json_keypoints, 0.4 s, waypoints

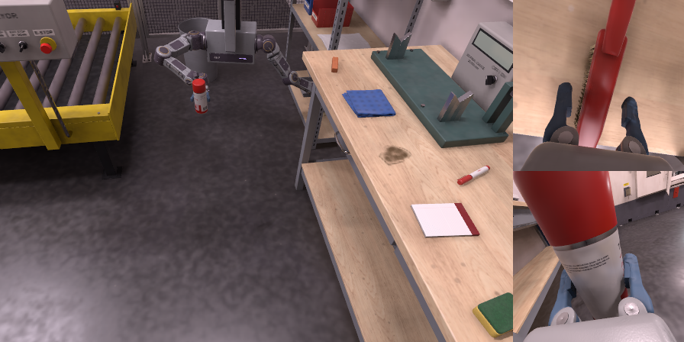R 546 -120 620, 100 8 0, 8 -100 0, 69. L -64 631 154, -7 35 -94, 98 19 0, 72. Base. Camera 2011 177 1658, -68 1 -73, -3 100 4
{"right": {"points": [426.5, -129.3, 620.0, 542.8, -76.0, 620.0, 549.5, -164.4, 619.7]}, "left": {"points": [-56.0, 589.2, 265.9, -18.9, 639.6, 153.6, -109.1, 621.7, 153.5]}, "base": [0.0, 0.0, 0.000]}

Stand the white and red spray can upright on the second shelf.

{"right": {"points": [426.8, -129.5, 620.8, 543.3, -79.3, 620.5, 549.6, -161.4, 620.4]}, "left": {"points": [-50.9, 573.9, 310.0, -14.0, 624.3, 197.6, -104.2, 606.3, 197.6]}, "base": [0.2, -0.1, 0.000]}
